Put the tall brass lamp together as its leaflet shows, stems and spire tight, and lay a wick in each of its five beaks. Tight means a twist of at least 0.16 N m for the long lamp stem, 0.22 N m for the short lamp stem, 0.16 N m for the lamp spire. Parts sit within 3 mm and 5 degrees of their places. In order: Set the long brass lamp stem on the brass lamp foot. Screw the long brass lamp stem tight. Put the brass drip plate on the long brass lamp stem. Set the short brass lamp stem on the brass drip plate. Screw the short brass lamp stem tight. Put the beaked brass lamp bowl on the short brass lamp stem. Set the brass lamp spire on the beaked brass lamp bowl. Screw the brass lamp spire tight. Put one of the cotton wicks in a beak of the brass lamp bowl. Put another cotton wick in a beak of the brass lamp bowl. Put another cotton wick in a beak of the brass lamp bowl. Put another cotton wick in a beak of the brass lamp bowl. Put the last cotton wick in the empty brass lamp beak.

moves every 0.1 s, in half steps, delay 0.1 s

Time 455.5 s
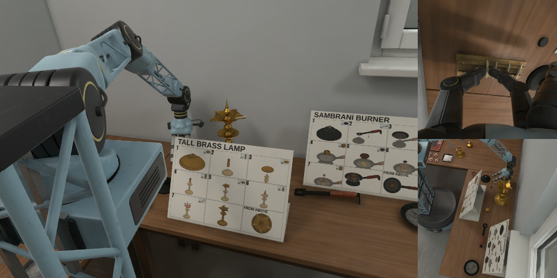C530 R454691549499599484493484402005t500485676i530625657m500513678r470625657e426549476

R500504500
R500502500
hold
hold
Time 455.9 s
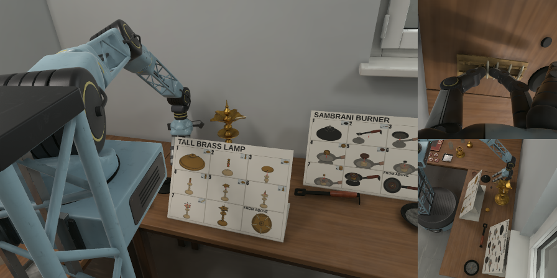C530 R454692549499599486493486401005t500485676i530625657m500513678r470625657e426548476

hold
Rt500503500m500497500
R500502500t500504500m500495500
Rt500505500
R503502500t500505500m500496500
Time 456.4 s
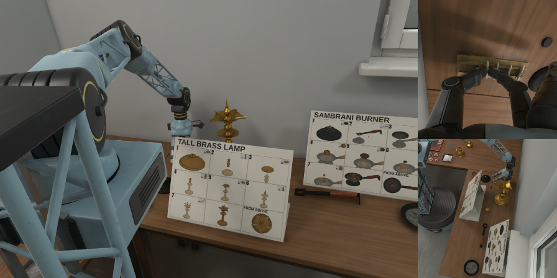C530 R454692549499599486493486401000t500487676i530625657m500510678r470625657e426548476

R503502500t500501499i500498502m500497498r500498501
Rt500501499i500495504m500496498r500494505
Rt500503499i500494505m500493498r500493506
Rt500504499i500494505m500494498r500494505
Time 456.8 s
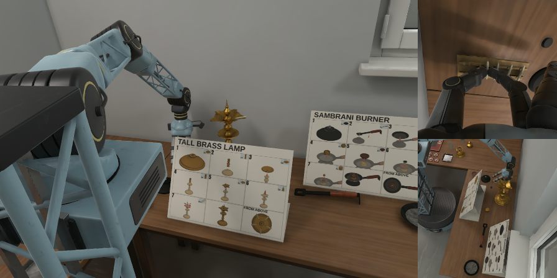C530 R454692549499599486493486401000t500488676i530621660m500509678r470621660e426548476

Ri500492506r500492506
Rm500494497r500492506
Ri500494504r500492505
Ri500494504m500494498r500494504
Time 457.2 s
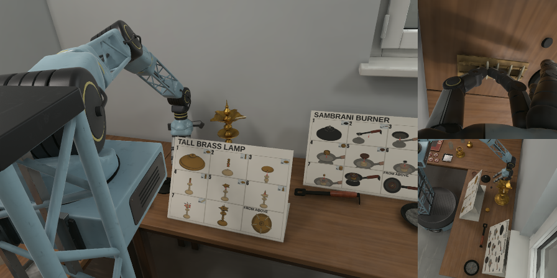C530 R454692549499599486493486401000t500489676i530613666m500508678r470612667e426548476

Rt500504498i500494504r500496503
hold
hold
Rt500503499r500500499
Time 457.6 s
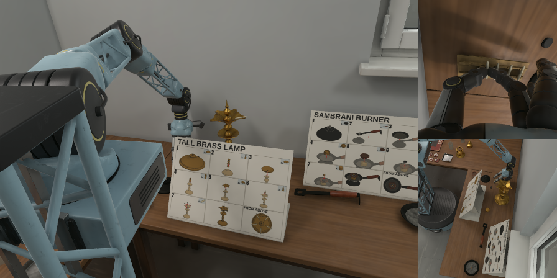C530 R454692549499599486493486401000t500489676i530607670m500509678r470607671e426548476

R499500499m500495498r500502498
R499498499i500501499r500502498
R500496500t500503499i500502498r500502499
R500494500i500503498r500502499
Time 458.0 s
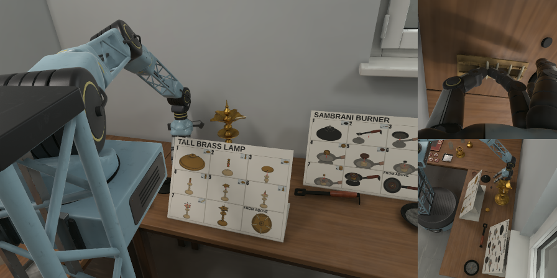C530 R454692549499599486493486401000t500489676i530607670m500509678r470608669e426548476

R500494500i500503498m500496499r500502499
R500494500i500503498r500502499
R500494500r500502499
Ri500502499
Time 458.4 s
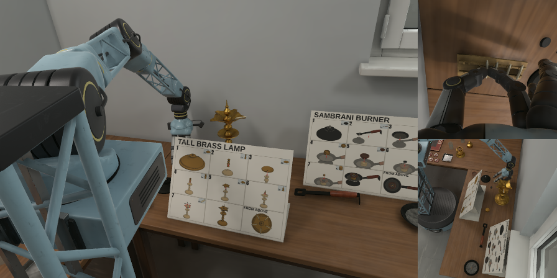C530 R454691549499599486493486401000t500490675i530610668m500507678r470611668e426547476

R500496500m500497499r500501499
hold
hold
R500500500
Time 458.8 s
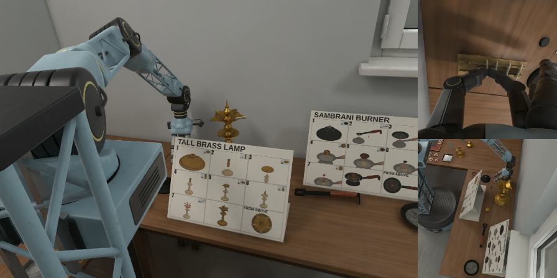C530 R454690549499599486493486401000t500490675i530612667m500507678r470612667e426546476

hold
Ri500501499
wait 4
R500498500
R500496500
R500494500
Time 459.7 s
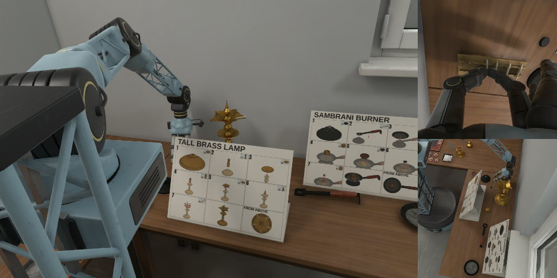C530 R454690549499599486493486401000t500490675i530613666m500507678r470612667e426546476

R499492499
R499492499
R501494499
hold
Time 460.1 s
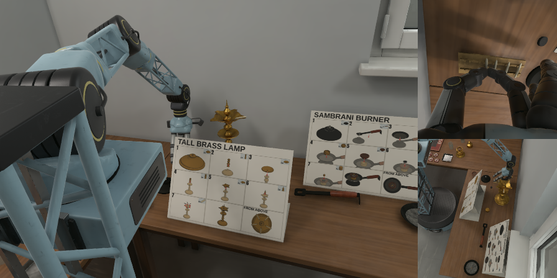C530 R454689549499599486493486401000t500490675i530613666m500507678r470612667e425545476

hold
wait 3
Rt500501500i500501500m500498499r500502499
R500500500503502500500t500499500i500505496m500501500r500506496
R500500500506502500500t500496500i500509493m500505500r500510492
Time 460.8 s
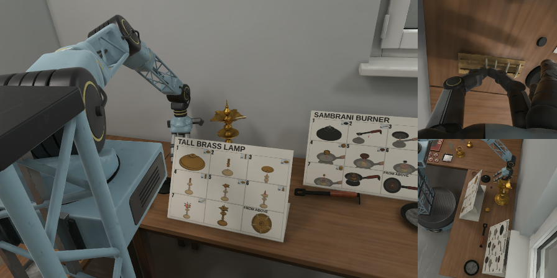C530 R454689549499599486493486401000t500490676i530614665m500507678r470614666e425544476

R499500499507504499500t500495500i500510492m500506500r500510492
R499500499510506499500
R499500499510506499500
R500502500510506499500
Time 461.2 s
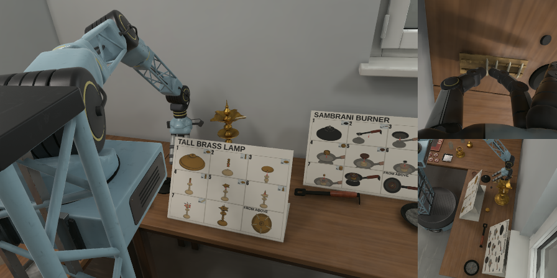C530 R454689549499600492489492401004t500485676i530625657m500513678r470625657e424541476

R500502500510506499500
R500502500510506499500
R499502499508506500500
R499504499506504500500
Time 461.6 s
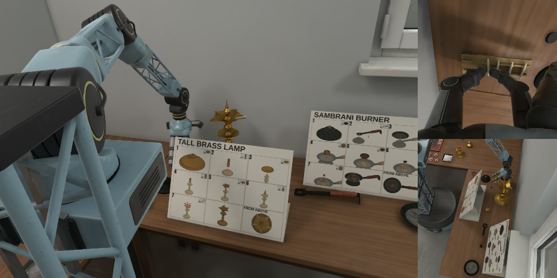C530 R454689549500600499485499401005t500485676i530625657m500513678r470625657e423537476

R501506501504502499500
R500508500
R500508500
hold
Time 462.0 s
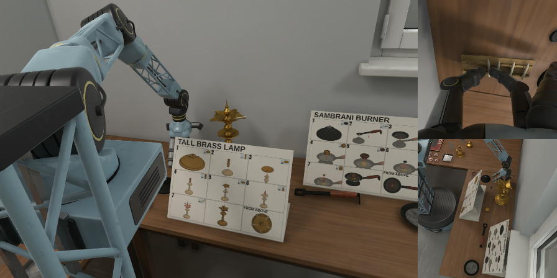C530 R454691550500600502483502401005t500485676i530625657m500513678r470625657e423537476

R501502499
hold
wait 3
R500502500
hold
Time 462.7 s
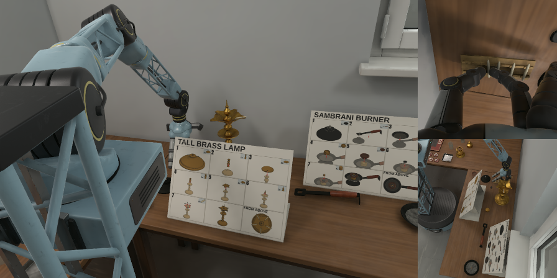C530 R454691550500600502483502401005t500485676i530625657m500513678r470625657e423537476

R500502500
hold
R500502500
hold
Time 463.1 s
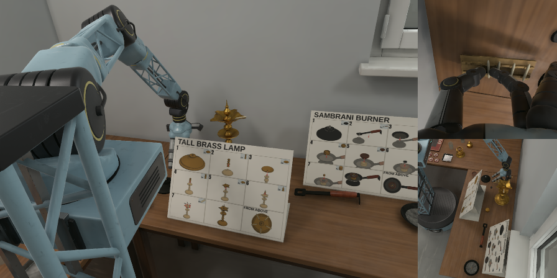C530 R454692550500600502483502401005t500485676i530625657m500513678r470625657e423538476

R501502501
hold
R500502500
R499502501
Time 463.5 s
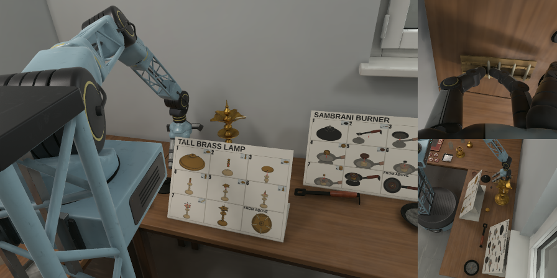C530 R454692550500600501483501401006t500485676i530625657m500513678r470625657e423538476

R500504500
R500504500
Rm500501501
hold
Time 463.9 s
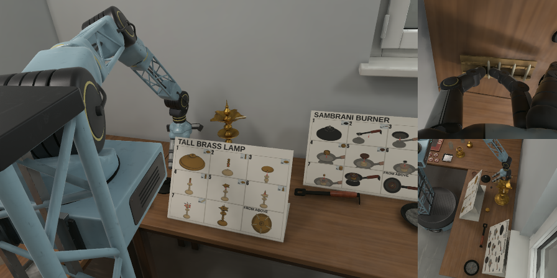C530 R454692550500600501483501401005t500485676i530625657m500513678r470625657e423538476

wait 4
R500504500m500502501
hold
R500506500499500501500
R501506501
R501506501
R500506500497500500500
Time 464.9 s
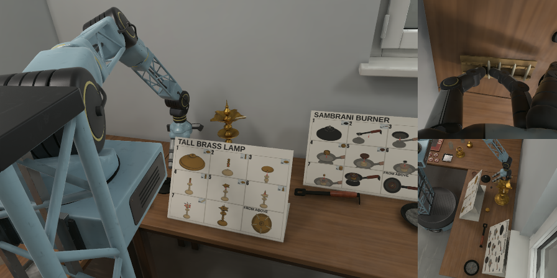C530 R454692550499600501483500401006t500485676i530625657m500513678r470625657e423539476

R500508500
R499508501
R499508501m500502502
R500508500500500500500m500502502
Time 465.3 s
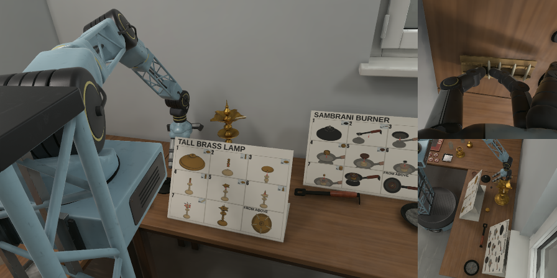C530 R454692550499600499483499401006t500485676i530625657m500513678r470625657e423540476

hold
hold
hold
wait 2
R499510499499500501500t500503500m500501500
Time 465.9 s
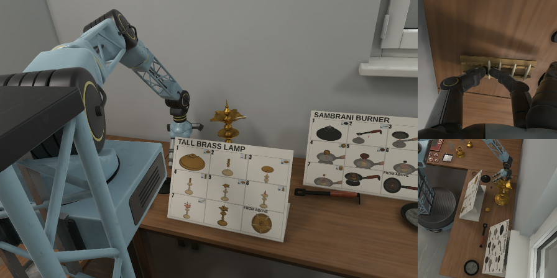C530 R454692550499600499483499401006t500485676i530625657m500514678r470625657e424541476

Rt500505500m500500501
R499508499497500500500m500500501
R500508500497500500500t500505500m500501501
R500508500497500500500t500501499i500498501m500497499r500498501
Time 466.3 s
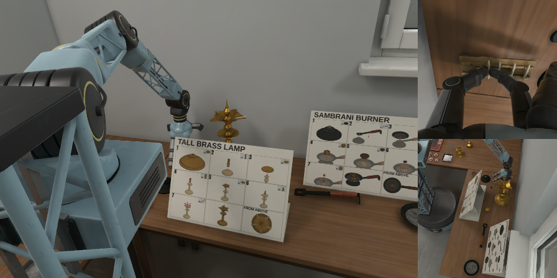C530 R454693550499600497484497401001t500489676i530625657m500513678r470625657e424541476

R500508500497500500500t500500499i500495504m500496499r500495504
R500508500497500500500t500500499i500494505m500496499r500493506
Ri500492506m500497499r500492506
R500508500499500501500i500492506r500492506
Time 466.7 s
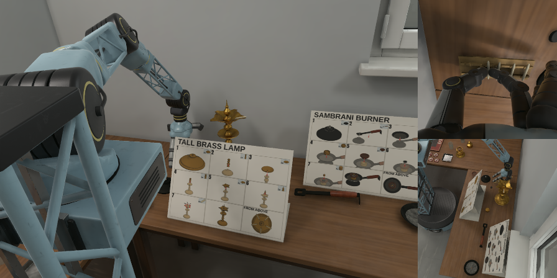C530 R454693550499600495483495402000t500489675i530620661m500512677r470619661e424543476

Ri500492506r500493505
Ri500493505r500494504
hold
hold
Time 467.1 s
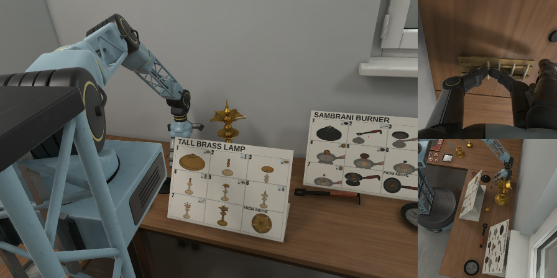C530 R454693550498600494483494402000t500489675i530610668m500512677r470610668e425544476

hold
Rm500498500r500498501
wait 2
R500504500
hold
R499502501
R499500501
R499498501
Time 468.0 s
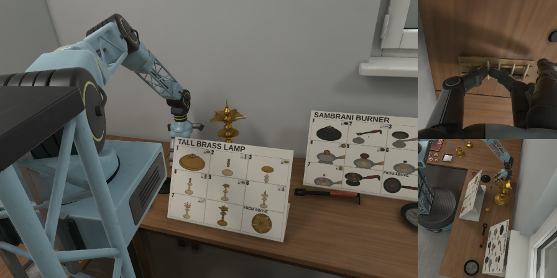C530 R454693550498600494483494402000t500489675i530609669m500512677r470607669e424544476

R499496501
R500494500
R500494500r500501500
R500492500i500501499r500502499
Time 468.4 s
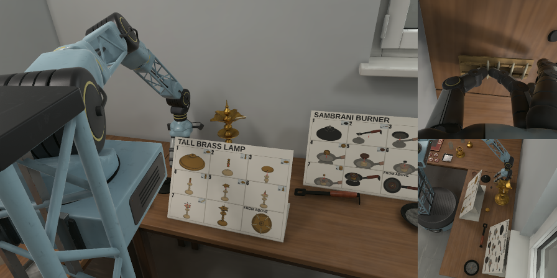C530 R454692550498600494483494402000t500489675i530609669m500512677r470608669e424543476

R500492500
R500494500
R500496500
hold
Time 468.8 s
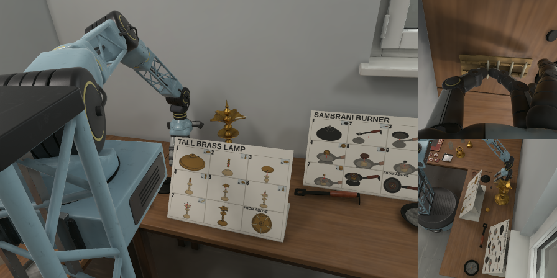C530 R454690550498600494484494402000t500489675i530609668m500512677r470609668e424541476

Ri500501500r500501500
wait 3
R501498499r500501499
R501496499i500500499
R500494500
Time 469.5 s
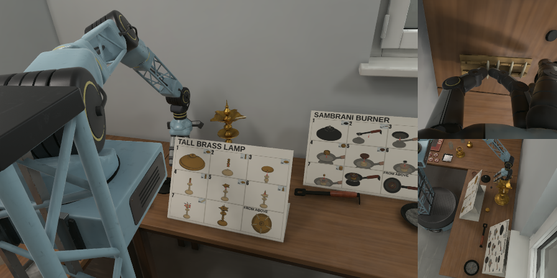C530 R454690550498600494484494402000t500489675i530610668m500512677r470611668e424541476

R500494500r500499500
R500492500i500501500
R500492497
R500492500
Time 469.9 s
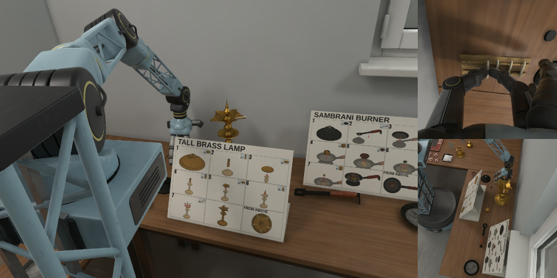C530 R454689550498600494483494402000t500489675i530611667m500512677r470610668e424540476

R500492500
R499492501i500499500
hold
R500498500
